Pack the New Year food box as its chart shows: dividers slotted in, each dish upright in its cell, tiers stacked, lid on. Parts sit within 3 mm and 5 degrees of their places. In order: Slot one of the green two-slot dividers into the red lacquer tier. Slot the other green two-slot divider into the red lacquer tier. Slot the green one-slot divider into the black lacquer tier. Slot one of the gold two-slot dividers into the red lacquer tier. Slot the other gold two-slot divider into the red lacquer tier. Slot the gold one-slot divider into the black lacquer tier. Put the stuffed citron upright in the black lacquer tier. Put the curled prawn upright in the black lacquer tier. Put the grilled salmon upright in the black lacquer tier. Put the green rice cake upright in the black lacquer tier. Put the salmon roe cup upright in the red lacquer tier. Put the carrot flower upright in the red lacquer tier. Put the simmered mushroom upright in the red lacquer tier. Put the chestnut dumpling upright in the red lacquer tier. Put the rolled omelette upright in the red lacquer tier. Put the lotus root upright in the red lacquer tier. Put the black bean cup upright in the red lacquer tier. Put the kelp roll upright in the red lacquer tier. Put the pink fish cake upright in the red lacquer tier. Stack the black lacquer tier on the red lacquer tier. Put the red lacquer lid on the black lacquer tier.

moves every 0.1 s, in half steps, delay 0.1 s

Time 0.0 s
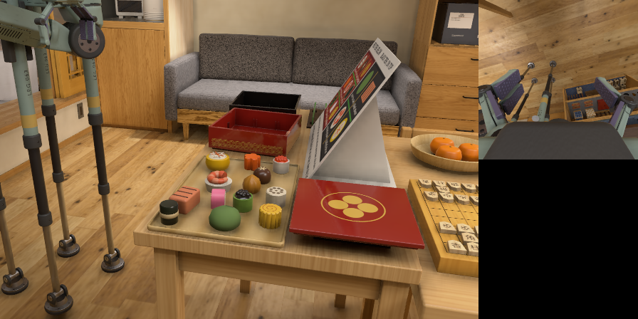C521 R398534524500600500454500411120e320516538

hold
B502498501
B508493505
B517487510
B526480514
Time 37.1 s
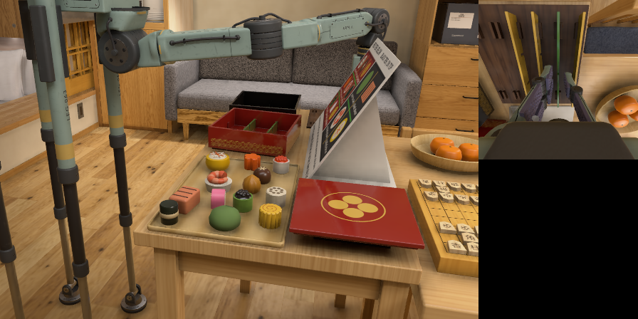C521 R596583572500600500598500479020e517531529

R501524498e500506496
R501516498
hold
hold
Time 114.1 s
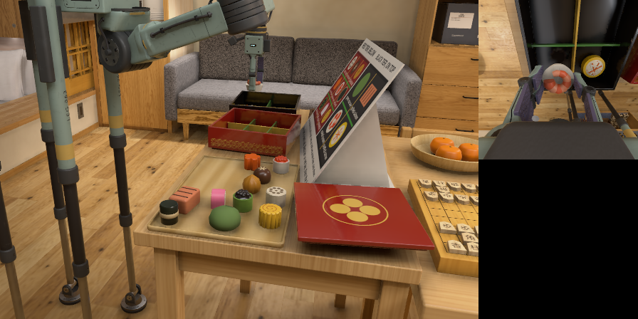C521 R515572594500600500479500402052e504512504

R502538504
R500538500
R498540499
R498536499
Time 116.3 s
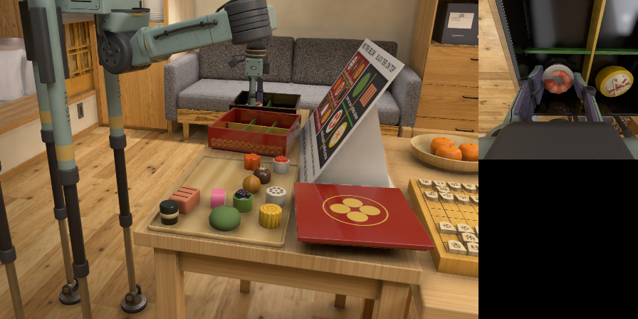C521 R515587594500600500481500402052e506518504

hold
R500502500500500500506
hold
R500500500
hold
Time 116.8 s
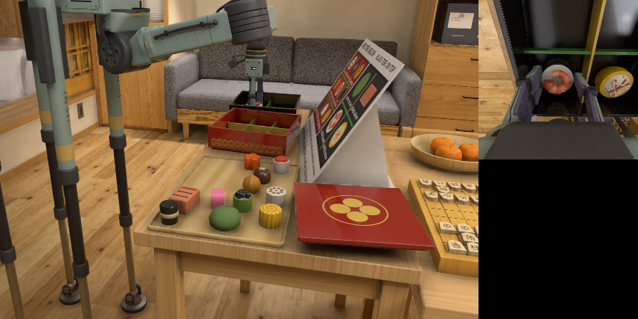C521 R515587594500600500481500402057e506518504

hold
hold
R500476500
R500452500
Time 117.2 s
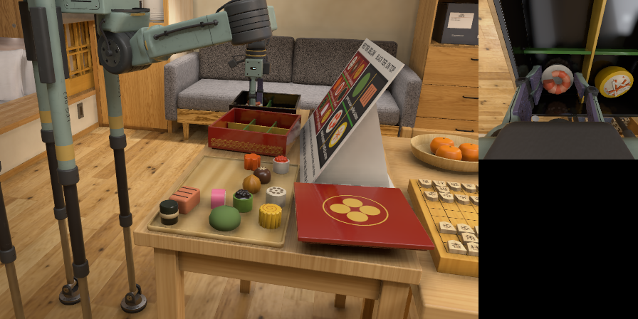C521 R515587594500600500481500402057e506518504

R499430497500494500500
R500424488500486500500e485468491
R495448462500482500500
R487474432499478502503
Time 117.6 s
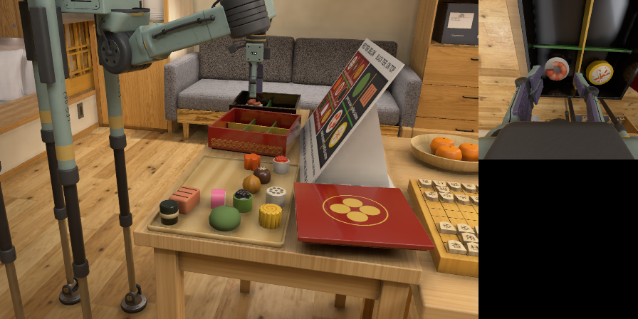C521 R514572590501600500489500401058e502512500

R481492412499478502503
R478498405500478500503e440518413
R479502403500478500495
R480502402499478502494
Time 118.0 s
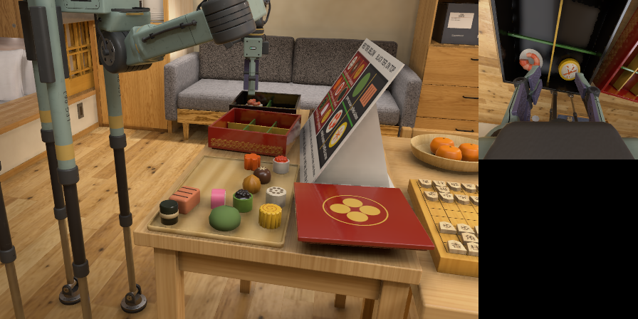C521 R510570570501600500506500400061e490517482

R480504402499478502500
R479502403499478502500e418532430
R480502402497478501500
R480504402497478501500e404522442
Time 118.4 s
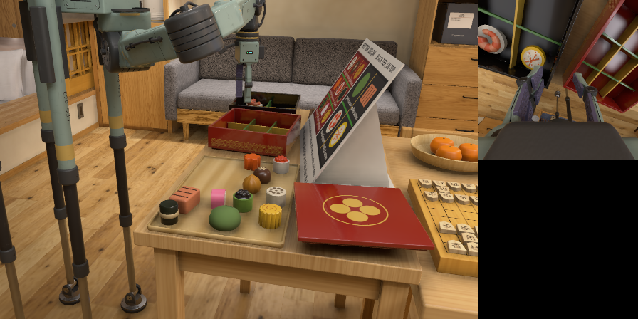C521 R506571551500600501521501402055e472525466

R480504402499478502500e389498448
R478502401499478502503e382492455
R478502405500478500503e384490468
R477504407500478500503e386496476
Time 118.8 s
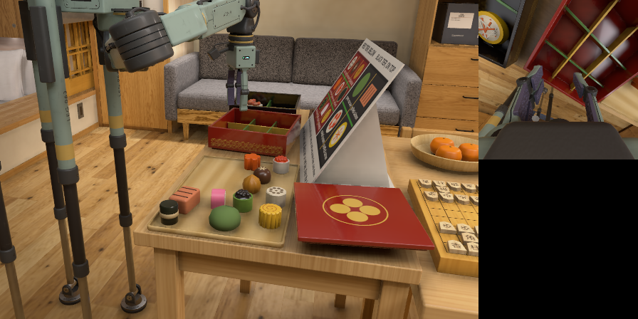C521 R501571530500600501537501407056e447525456

R478502405497478501494e393506485
R479502403497476501500e396498494
R480502402500476500500e402504497
R479500403500478500500e409504504
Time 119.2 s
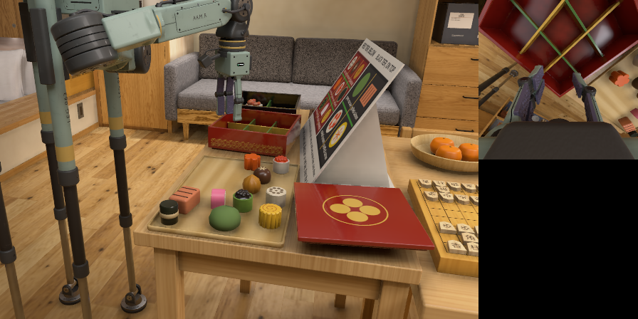C521 R497572509500600500553501415052e424526454

R478502405498478499500e416490512
R480498402497478501500e423484517
R478494401497478501500e436496513
R479500403500478500503e446504512
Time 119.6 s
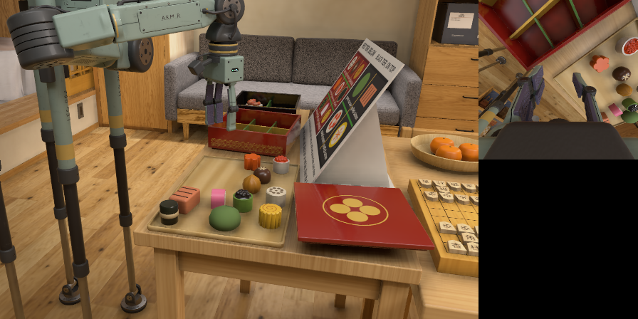C521 R492572488500600501566501425053e407526457

R482500401500478500503
R482500401497478501497e462498512
R481500400497478501500e468496514
R481498400498476499500
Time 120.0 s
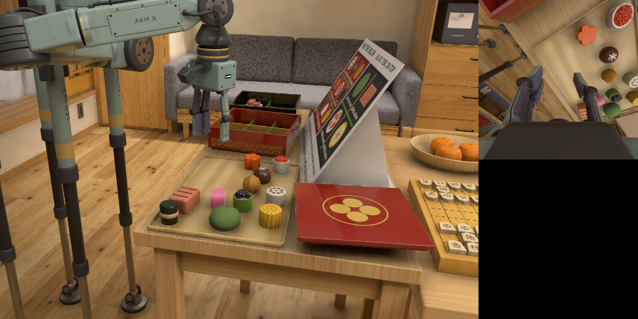C521 R487572467500600501577501437050e398526459

R479500403498476499500e479494508
R479504403498478499500e482474510
R480502404498478499500
R481504403497478501500e501506498
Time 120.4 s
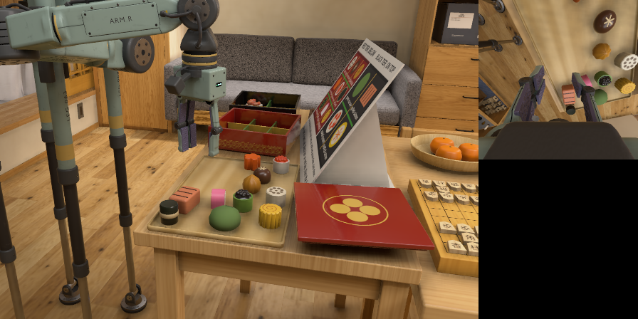C521 R482572446500600501587500451050e394525461

R482514413499480502503
R486524431500484500503
R492534458498490499497e501518498
R499540486
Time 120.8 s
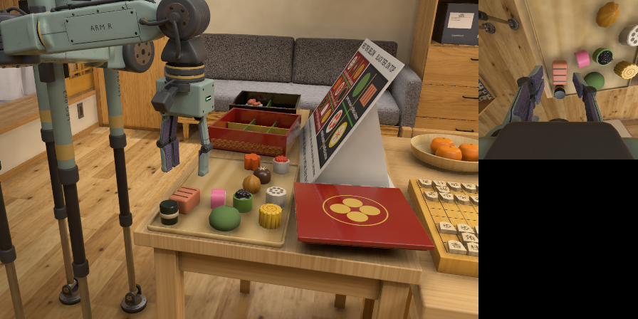C521 R478575428500600501593501463051e395528460

R502540501
R501540503
R499538502
R501534503
